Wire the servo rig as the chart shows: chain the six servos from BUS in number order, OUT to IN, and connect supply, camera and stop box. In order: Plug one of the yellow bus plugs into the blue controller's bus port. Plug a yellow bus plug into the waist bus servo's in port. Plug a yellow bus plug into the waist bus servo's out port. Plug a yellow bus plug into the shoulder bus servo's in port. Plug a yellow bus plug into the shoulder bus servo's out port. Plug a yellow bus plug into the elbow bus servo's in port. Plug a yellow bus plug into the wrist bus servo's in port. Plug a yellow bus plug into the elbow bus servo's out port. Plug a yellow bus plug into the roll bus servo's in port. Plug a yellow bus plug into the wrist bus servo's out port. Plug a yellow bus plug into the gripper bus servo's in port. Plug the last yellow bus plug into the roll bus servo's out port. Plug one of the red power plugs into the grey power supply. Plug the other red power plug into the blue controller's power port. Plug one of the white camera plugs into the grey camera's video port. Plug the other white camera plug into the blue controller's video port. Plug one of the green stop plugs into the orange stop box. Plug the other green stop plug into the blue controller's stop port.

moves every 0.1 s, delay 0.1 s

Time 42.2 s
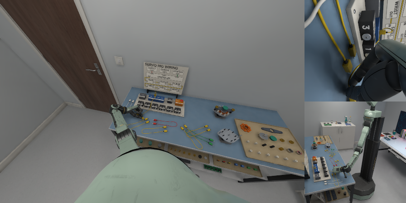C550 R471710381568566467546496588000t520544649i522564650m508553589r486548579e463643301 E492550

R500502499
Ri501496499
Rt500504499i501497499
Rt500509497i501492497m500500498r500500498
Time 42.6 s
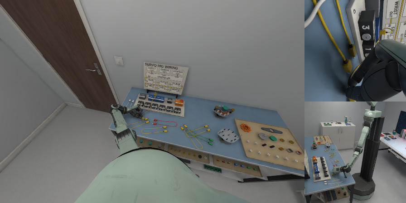C550 R471710381568566467546496588000t520543649i522563650m508552589r486548579e463643301 E492550

Rt500510497i501491497m500500496r500500497
Rt500509498i501491497r500500496
Rt501508498i502490497m500500496r500500496
R500500500500500500500t501509497i502489496m500500496
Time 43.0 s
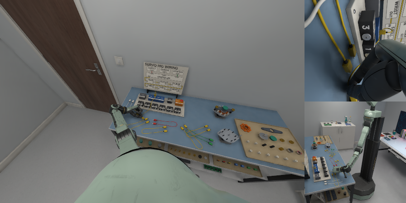C550 R471710381568566467546496588000t520548648i522562650m508553586r486548576e463643301 E492550

Rt501511496i502487495m500500496r500501497
Rt501512496i502486495m500500497
Rt501513496i502486495m500500497r500501498
Rt501510497i502488496r500501498
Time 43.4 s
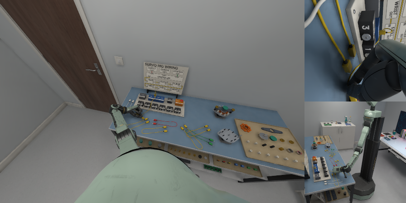C550 R471710380568566467546496589000t520548648i522561650m508553581r486549572e463643300 E492550

R500500500t501513496i502487495
Rt501515495i502486494
Rt502516495i503485494
Rt502516494i503483493m500501499r500500499
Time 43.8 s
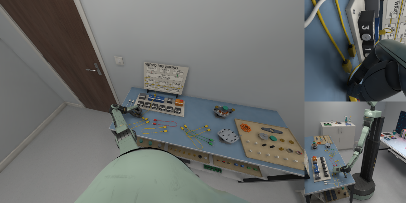C550 R471710380568566467546496588000t519548648i523561650m508553579r486550571e463643300 E492550

hold
R500501500t501509496i501490496m500500502r500500502
R501502499t500496499i499505499m500499507r500499506
R501502499t500488500i498518501m500498509r500498508
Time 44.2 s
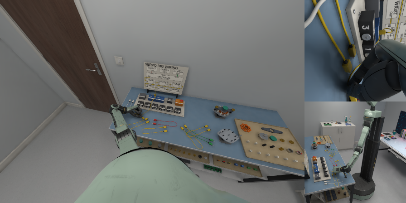C550 R471710380568566467546496588000t519548648i522561650m508553580r486550571e463643300 E492550

Rt500488501i498517500m500500507r500498507
Rt500490501i498516500m500500503
Ri499509500m500501502r500500502
Ri499506500
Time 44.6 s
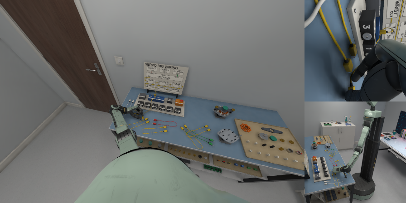C550 R471711380568566467546496588011t519536648i521578649m508552588r486548579e463644300 E492550

R500499500
R498491501i500501500
R496482502i500497501
R492474504i500495500
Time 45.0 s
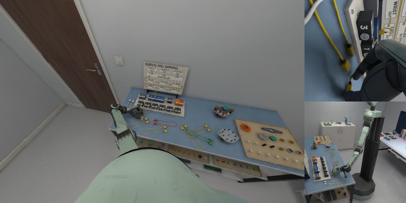C550 R471708380568566467546496588014t520535648i520582650m508553589r486548580e463644300 E492550

R488470506i500495500
R486472507
R488479506i500499500
R494488503
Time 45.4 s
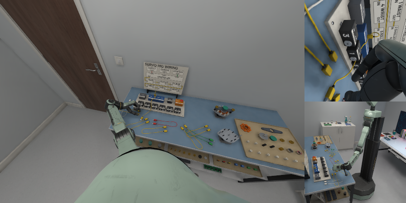C550 R466696383567566468546496589011t520535648i521577650m508553589r486548580e461642301 E492550

R498496501
hold
hold
R505497494508507506500i500499500
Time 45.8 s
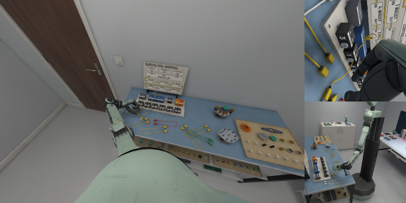C550 R464694383567566467546496588011t520535648i521577650m508553589r486548580e460641302 E492550

R510493488516515512500t500502500i500498500
R513492485521519515500t500500501i500499500
R514492485524522517500t500502500i500498500
R513494484526524518500t500501500i500501500
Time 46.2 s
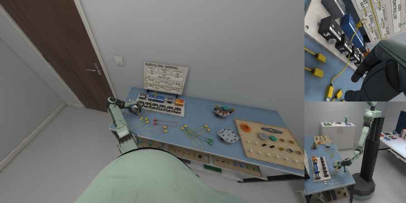C550 R468692379546585474567486573010t520535649i521576650m508553589r486548580e465648296 E492550

R513495484528526519500t500501500i500501500
R513496483529527520500i500501500
R513498482528526520500
R513501482526525519500
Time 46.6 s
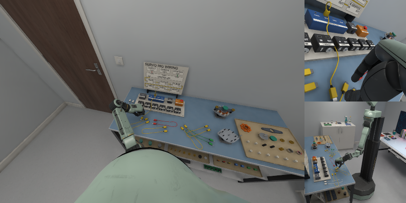C550 R472691373512599504593487535009t520536649i521577650m508553589r486548580e475658283 E492550

R510506486523522516500
R506511492518517513500
R502510497511510508500
R501504499
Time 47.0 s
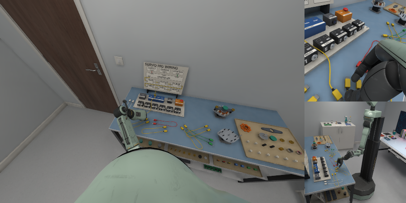C550 R475694369495594535600504504009t520536649i521577650m508553589r486548580e483664271 E492550

hold
hold
R499511507500505500500t500499500i500501500
R498522513500509500500t500498500
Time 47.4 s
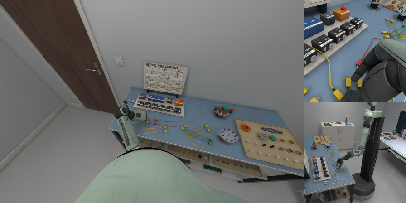C550 R475695369495593536600505502009t520536649i521577650m508553589r486548580e484664269 E492550

R497528515499510500500
R498529514499510500500
R499525509500506500500
R500518503
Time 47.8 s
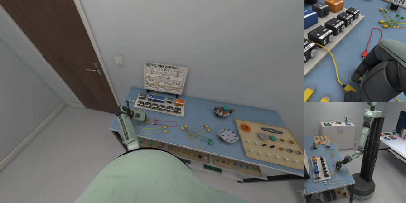C550 R474707375501593536599504486012t520534649i521577650m508553589r486548580e480661277 E492550

R500509500
R500503499500500500500
R500502500i499501500
hold
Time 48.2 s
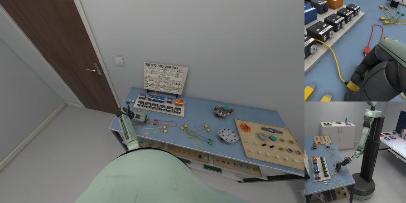C550 R474710376501593536599504486011t520534649i521577650m508553589r486548580e480661279 E492550

Rt500503500i499500501
Rt500506500i500497501
hold
Rt500505500i501494500
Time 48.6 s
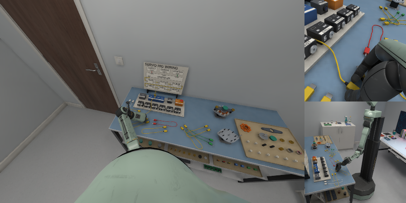C550 R474710376501593536599504486007t520538649i521575651m508553589r486548580e480661279 E492550

Rt500505500i501493500
Rt500501499i500496499
R499503501499499501500t500503499i500496499m500500498r500500498
R499502502492493501500i500496498m500500497r500501497
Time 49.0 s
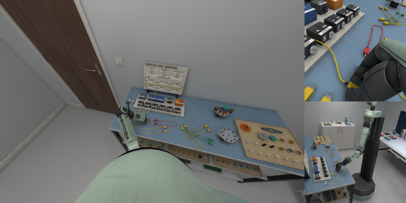C550 R474710376501593536599504486004t519540649i521573651m508553589r486548580e480661279 E492550

R499500504485486501500i501497499
R499500505480481499500m500499498r500500498
R499500506476478497500
R498500506475477495500
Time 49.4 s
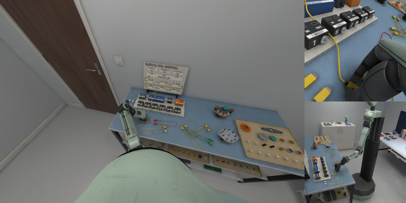C550 R474710377497599512600502508003t519540649i521573651m508553586r486549576e479659283 E492550

R497500506476477494500
R496501506477477491500
R495502505478477489500
R494503504479477487500
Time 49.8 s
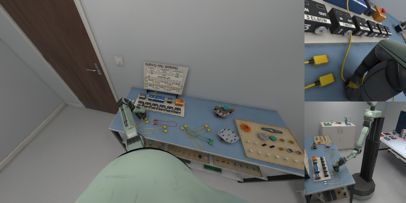C550 R473710378511596476591500542003t519540649i521573651m508552586r486549576e475652295 E492550

R493504503480476485500
R492505502482476484500
R493506501484478483500
R494505500488482485500
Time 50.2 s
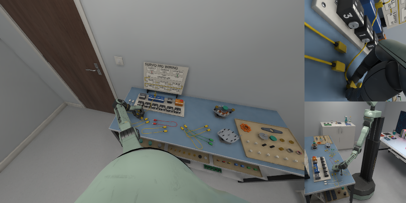C550 R472710378545579458570498571003t519540649i521573651m508552586r486549576e467643303 E492550

R495505499492486489500
R497503499496492494500
Rt502502499i500497499m500500499r500500499
hold
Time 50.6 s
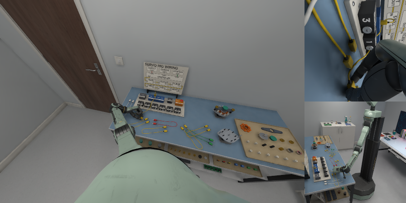C550 R471711378563566459556497582003t519541649i521573651m508552586r486549576e461639305 E492550

hold
Rt502504499i501495499
Rt502510497i501489497m500500499r500501499
Rt503517495i503483494m500500497r500501498
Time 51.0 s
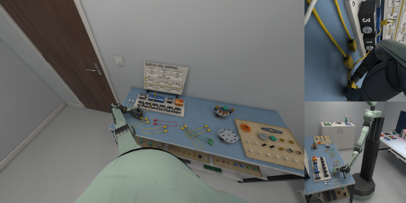C550 R471711378563566460556497582003t519540648i521573650m508552585r486549575e461639305 E492550

Rt503520494i503480493m500500496r500500497
Rm500500496r500501497
Rm500500496r500501497
R500500501502500501500t503519493m500500496r500501497
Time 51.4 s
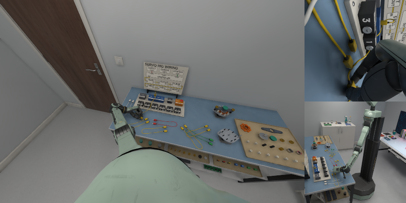C550 R471711378563566460556497582001t519542648i521571650m508552581r486550572e461639305 E492550

R502489503506503502500r500501497
R503477505509506503500m500501497
R505471509518512507500t503513496i502487496r500501498
R508471514529520511500t503515496i502485495
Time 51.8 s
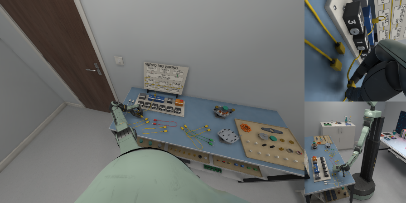C550 R472705379557573464562490578001t519542648i521571650m508553577r486551568e463642302 E492550

R510475516535524513500t503517495i503483494
R510480517537525513500t503519493i503481493
R510485517537525513500
R509487516536524513500
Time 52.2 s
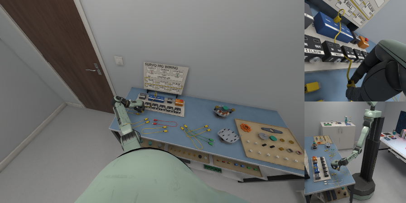C550 R474696387534593489585474546001t520542648i521571650m508554576r486552567e469647299 E492550

R509489515534523513500
R508489515533522512500
R507491515532522511500
R508494517531521511500
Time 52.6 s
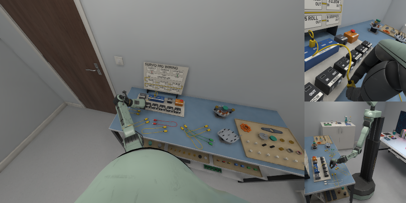C550 R477691396518593531598481499001t519542648i521571650m508554576r486552567e473650296 E492550

R509498518529519510500
R508507515523515508500
R505517513515510506500
R503515508508505503500
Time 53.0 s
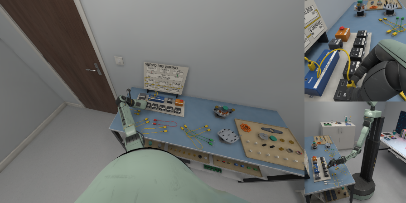C550 R481691405519575564594505466001t519542648i521571650m508554576r486552567e474650297 E492550

hold
Rt504517494i503483494m500501500
Rt503511497i502489497m500501499
R500500500500500501500t503508498i501492498
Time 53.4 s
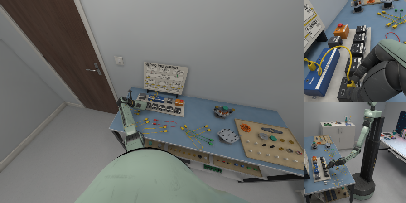C550 R482694407520572567593508464002t520542648i521571650m508554576r486552567e474649298 E492550

R503501506502499505500
R507502512504498510500t502508498
R508503513505499511500t502509497i501491497m500500501
R507504512505499510500t502511497i502489497
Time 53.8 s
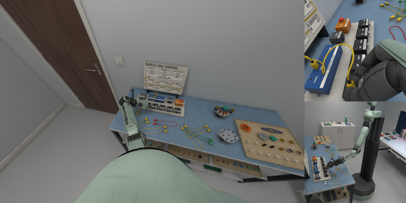C550 R483694410512571570592519466003t520541649i521572650m508555575r486552567e476650298 E492550

R504505508503499506500t502513496i502488496
R501505503t502515495i502486495
R501503500t502511497i501490497
R502503499t501509498i501493498
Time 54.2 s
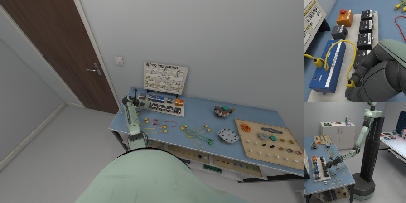C550 R484696413506569573591527467002t521541648i521571650m508555576r486552567e478651298 E492550

R503503499t501511497i501491497
R503503499t501513496i502488496
R500503499498500495500t500515495i502486495
R496502501497500489500t500511497i501491497m500500499
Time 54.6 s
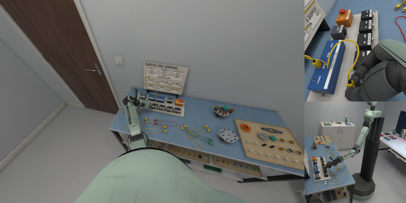C550 R485697413506569572591527467003t521541649i521571650m508555576r486552567e479651297 E492550

R492503501497500486500i501490497
R491505501496500486500t500513496i502488496
R494505501497500491500t500514496i503485495
R498503502499500496500t500515495i503483494m500500501
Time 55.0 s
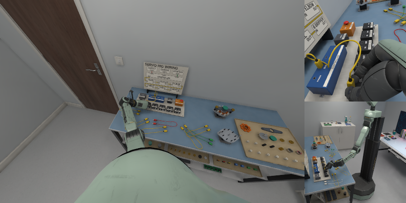C550 R483697414520570569594506467002t522543648i521572650m508555575r486552567e474646302 E492550

Rt500516494i503481493
hold
Rt499516494
hold
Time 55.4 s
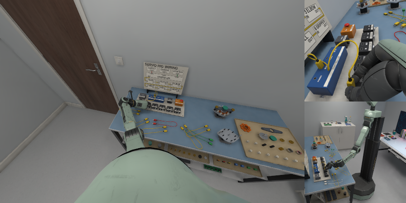C550 R483697414521569569594504466001t522543648i521572650m508555576r486552567e472645304 E492550

Rt499518494i503479493
R498505501498500499500t501527489i506470487
R497508502496500496500t501529488i506469486
R497511502i506468485
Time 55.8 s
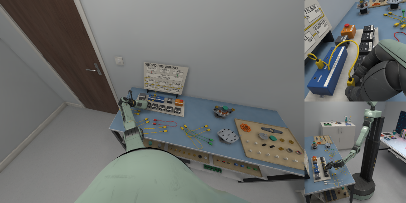C550 R483698414523570568594502466000t522544648i521572650m508555576r486552567e472645305 E492550

R498514501
R499514501
R499513502
hold
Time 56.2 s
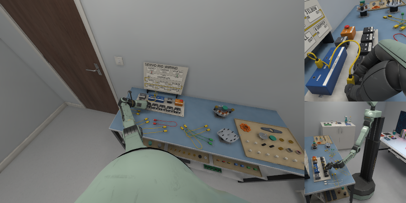C550 R483699415525570567594500466000t526547647i522575651m508555576r486552567e470642307 E492550

hold
hold
hold
hold
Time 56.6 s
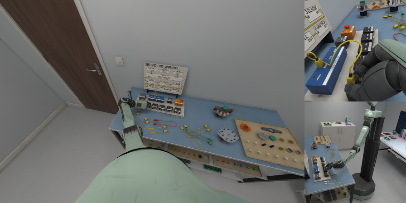C550 R483699415524570567594500466000t526548646i522575651m508555576r486552567e470642307 E492550

hold
R499505502
R499500501
R500495501
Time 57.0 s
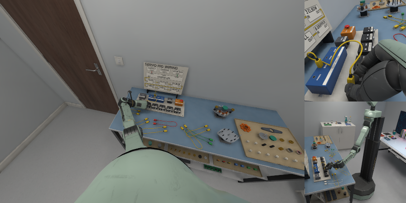C550 R483698414524570567594500466000t525547647i522575651m508555576r486552567e471643306 E492550

R501492500
R501493499t501525489i504469487m500500499
Rt503518493i503477492r500501499
Rt503511496i500484495
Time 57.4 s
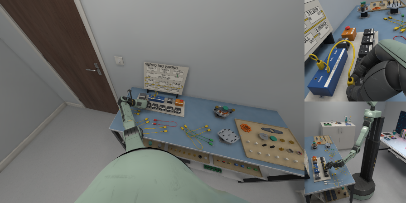C550 R483696413524571566594500466000t520546647i526573651m508555576r486552567e472644305 E492550

Rt505512496
Ri500485495
hold
hold
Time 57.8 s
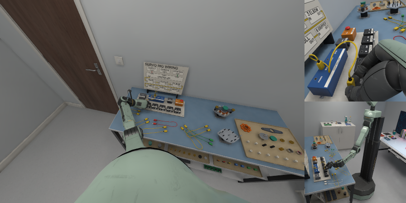C550 R483696413524571566594500466001t523544648i521573650m508555575r486552566e472644304 E492550

hold
hold
R502500500500495504500t502513496i502488497r500499501
R503499500500490507500t502511496i501489497
R504500499500490507500t502512496
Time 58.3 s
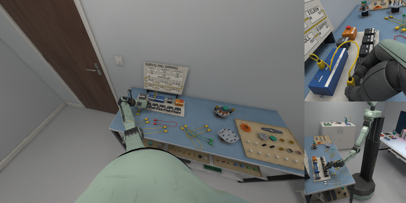C550 R483696413520571567595502469001t523544648i521573650m508555575r486552567e473646302 E492550

R503501499500492506500t501509497i501490497
R502504500
R500504500t500508498i501491498
R501503499
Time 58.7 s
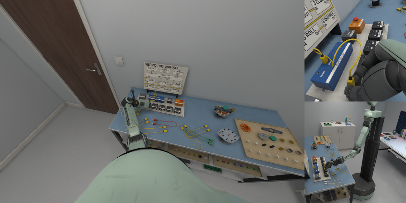C550 R483696413506573568597510480001t524544648i521574651m508555575r486552567e478651297 E492550

R503501499
R504501499
R503501499500500499500m500500501
R499502500499500494500
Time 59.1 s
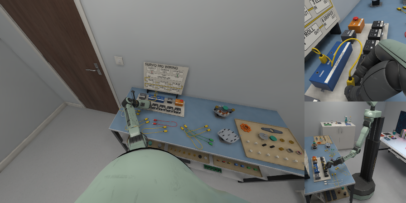C550 R485697413506573568597510480001t524544648i521574651m508555575r486552567e478652296 E492550

R495503502497500488500
R493504502496500486500t500509497i501491497
R493505502497500487500t501511496i502489496
R495505501498500492500t501513496i502487496
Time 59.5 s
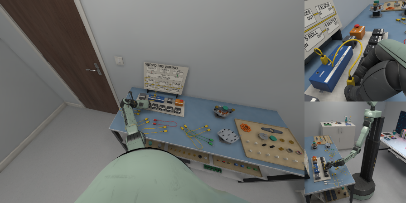C550 R484698413517573566598495480001t524544648i521574651m508554576r486552567e475649300 E492550

Rt500513495i502484495
Rt500514495i503481495
Rt500516494i503479493
hold
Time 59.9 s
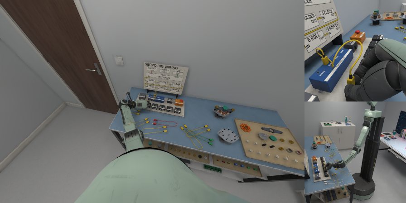C550 R483698414522573565597488480000t525546647i521575651m508555576r486552567e472646302 E492550

R499503501499500500500t501519492i504476491
R498506501498500498500t502527488i506469487
R497509502498500496500t502528487i506468486
R497512501498500497500i506467486
